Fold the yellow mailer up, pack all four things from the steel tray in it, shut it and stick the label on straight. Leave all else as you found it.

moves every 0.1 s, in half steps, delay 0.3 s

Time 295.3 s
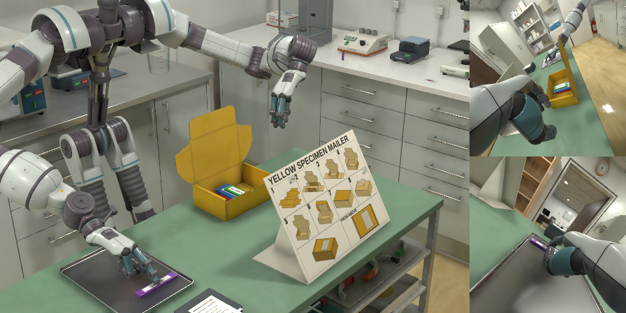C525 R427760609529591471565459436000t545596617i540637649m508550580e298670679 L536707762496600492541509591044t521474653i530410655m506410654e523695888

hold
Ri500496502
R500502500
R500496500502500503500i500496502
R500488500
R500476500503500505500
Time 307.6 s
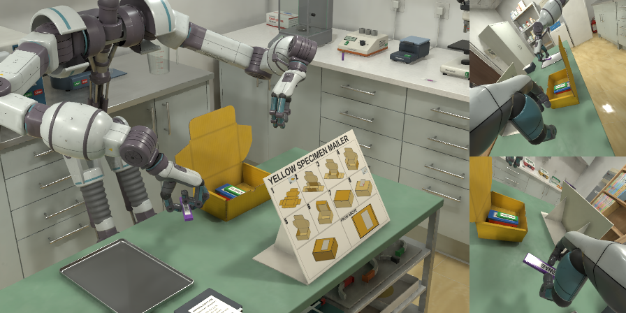C525 R464727649500600501597500524009t524537633i526577635m509555581e333651666 L536707762496600492541509591044t521474653i530410655m506410654e523695888

R532500570503472501500e539508498
R533498567503474501500e540508499
R533500564503476501500e542508498
R538498564500478500500e543504500
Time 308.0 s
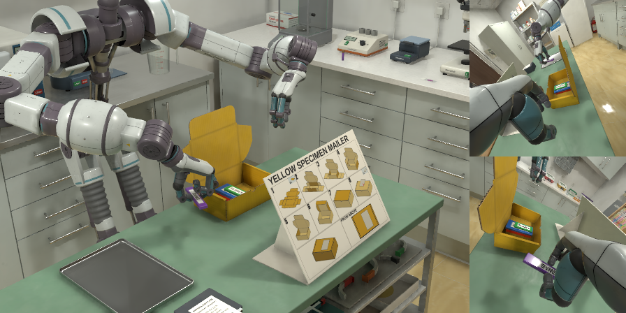C525 R471727664499600501590500543009t524537633i526577635m509555581e340651666 L536707762496600492541509591044t521474653i530410655m506410654e523695888

R534506566500480500500e546508501
R538504568500480500500e547508502
R539502565500480500500e549506506
R538508568502480499500e554508505
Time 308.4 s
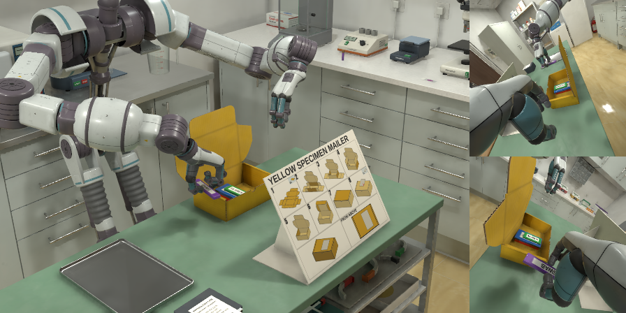C525 R477728677499600501582500557009t524537633i526577635m509555581e349652666 L536707762496600493541508591044t521474653i530410655m506410654e523696888

R537506567502482499500
R536508565500482500500
R533508560500482500500
R531508557500482500500
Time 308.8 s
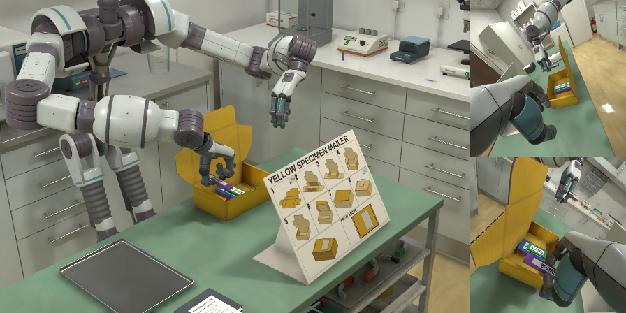C525 R485728690499600501574500568009t524537633i526577635m509555581e359654666 L536707762496600493541508591044t521474653i530410655m506410654e523695888

R526510550500484500500e543506510
R523508545500486500500e539502508
R519512540500490500500e532504508
R516524538500492500500e526514507
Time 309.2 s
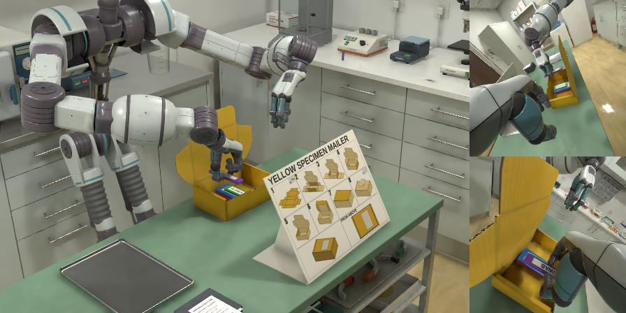C525 R491730702499600501565500576009t524537633i526577635m509555581e369656668 L536707762496600493541508591044t521474653i530410655m506410654e523695888

R515526533501494497500e522514507
R510532529501496497500
R507536524499496498500
R503534519499496498500
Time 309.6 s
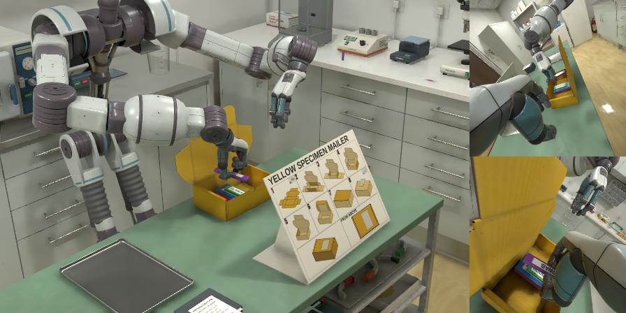C525 R495734710499600501560500580009t524537633i526577635m509555581e375658670 L536707762496600492541509591044t521474653i530410655m506410654e523695888

R501530512
R498530504
R497528502
R498526501
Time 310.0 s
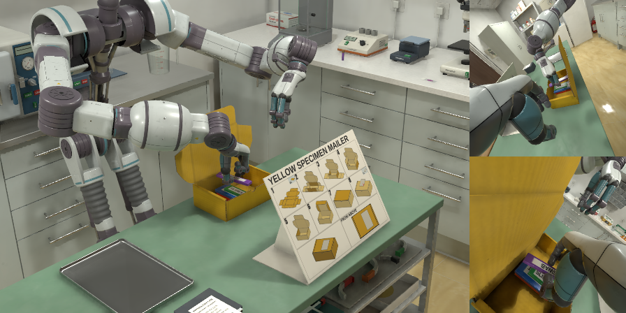C525 R496741714500600500558500582009t524537633i526577635m509555581e377661671 L536707762496600492541509591044t521474653i530410655m506410654e523695888

R499520503
R501518502
R500514500
R499510498
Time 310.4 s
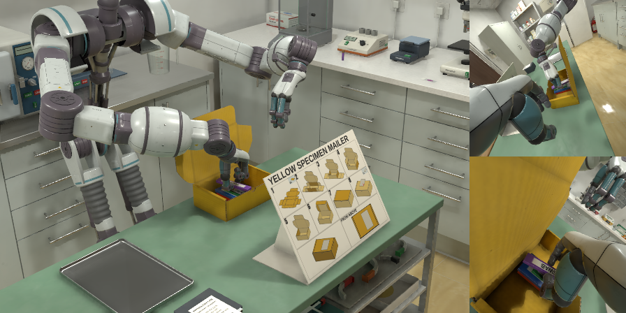C525 R496746714500600500558500581009t524537633i526577635m509555581e377665671 L536707762496600492541509591044t521474653i530410655m506410654e523695888

hold
hold
R500502500
hold
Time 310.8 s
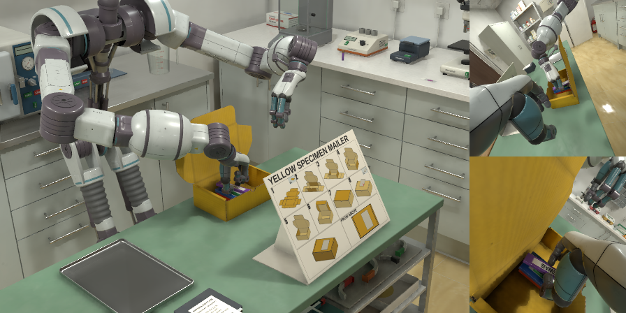C525 R496748714500600500558500581009t524537633i526577635m509555581e377666672 L536707762496600492541509591044t521474653i530410655m506410654e523695888

hold
Rt500501500i500498500
Rt500500501i500500501
Rt500499500i500501500
hold
Rt500499500i500502500
Rt500498500
Rt500494500i499506500m500500501
Rt500492500i498510500m500499506
Rt500495500i498510501m500500507
Ri499505501m500500508
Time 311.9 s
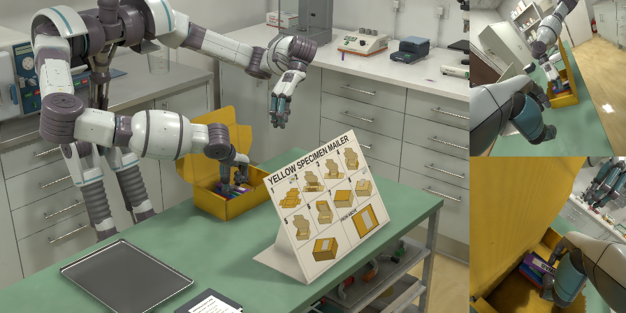C525 R496748714500600500558500581012t524534633i526579634m509555581e377666672 L536707762496600492541509591044t521474653i530410655m506410654e523695888

Rt500501500i500499500m500500506
Ri500498500m500500504
R500492500i500499500e503488498
R502478499
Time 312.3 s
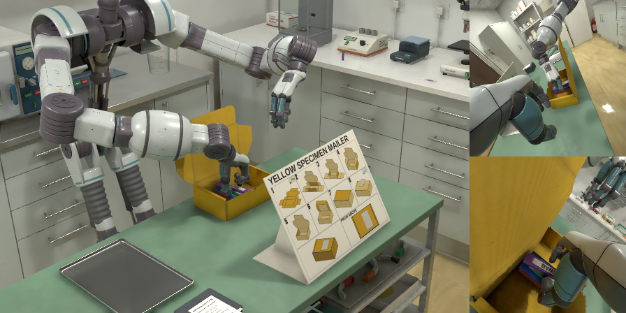C525 R496748714500600500558500581023t524528633i525589635m509554590e377666672 L536707762496600492541509591044t521474653i530410655m506410654e523695888

R502460496t500499500i500501500
R504448495
R502442492t500496500i500504500
R497442485500504500500t500494502i499506502e490466492
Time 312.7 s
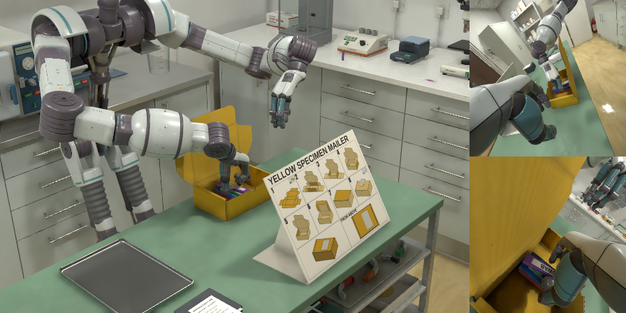C525 R496745714500600500558500581022t524529633i525587635m509554592e377663671 L536707762496600492541509591044t521474653i530410655m506410654e523695888

R488444474500508500500t500497500i499503500e479464490
R481440460500510500500t500496504i499504503e468464488
R473444453501510502500t499497504i499503503e461470488
R472448451501510502500t497494509i498506509
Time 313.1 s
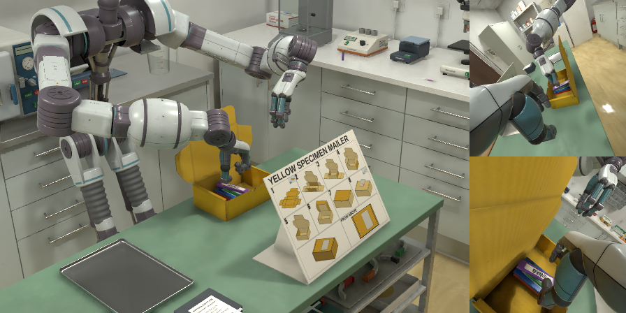C525 R496732711501600500560500580029t524524634i524593636m509554592e374657670 L536707762496600492541509591044t521474653i530410655m506410654e523695888

R477456458500510500500t499498504i499502504
R483468468500508500500t498496507i499503507
R489484481t499494510i499505510
R494494492t500493510i499507510
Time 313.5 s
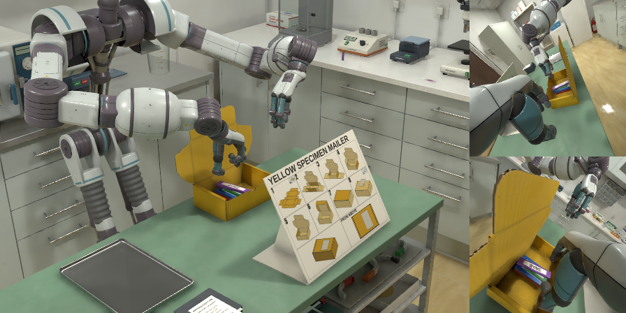C525 R491723702500600500565500576037t522519641i523598643m509554592e366651667 L536707762496600492541509591044t521474653i530410655m506410654e523695888

Rt500494506
Rt500496502i500504501
R500500500500502500500
Rt501498500i500502500
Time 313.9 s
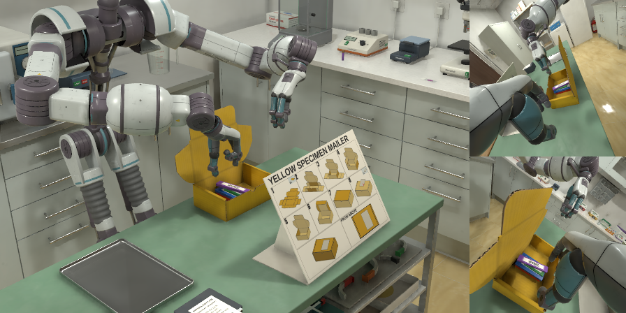C525 R489719699500600500567500574048t522512652i521605654m509554592e363651667 L536707762496600492541509591044t521474653i530410655m506410654e523695888

Rt500498500
hold
hold
Rt500496501i502505501m499501509
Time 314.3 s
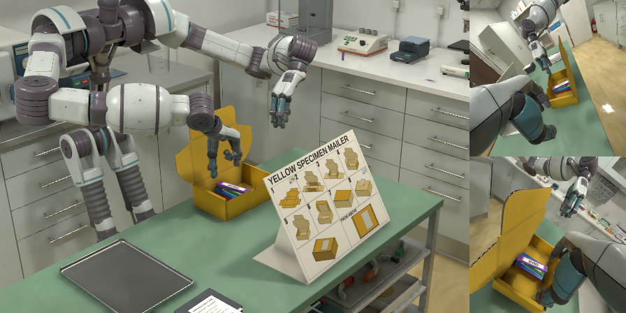C525 R489719699500600500568500574053t522509653i521608654m509554592e363651667 L536707762496600492541509591044t521474653i530410655m506410654e523695888

Rt500489501i504512501m498513537
Rt500484499i507514500m497546556
Rt500484498i507514499m498571547
Rt500489498i504509498m499560521
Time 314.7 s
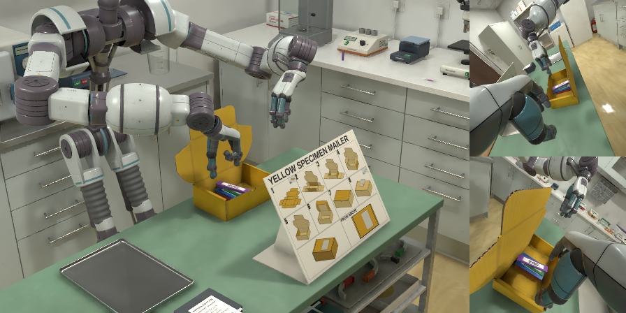C525 R489719699500600500568500574063t521503654i523615655m508555608e363651667 L536707762496600492541509591044t521474653i530410655m506410654e523695888

Rm500526502
Rm500510499
Ri500501500
R499498498500502500500t500503501i500493501m500496500 L500500500500498500500
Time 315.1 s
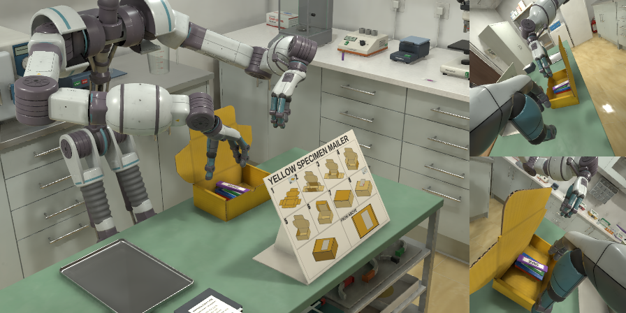C525 R489719699500600500568500574119t521486652i530629653m505626654e363651667 L536707762496600492541509591044t521474653i530410655m506410654e523695888

R495492496500508500500t500506501i500489501m500489500 L497498499500492500500
R487484492500516500500t500509501i500488500m500488500 L494494499500486500500
R477474484500522500500t500510500i500490500m500489500e462472494 L492488498500482500500
R470464477500524500500t500510500i500490500m500490500 L489484498502480499500
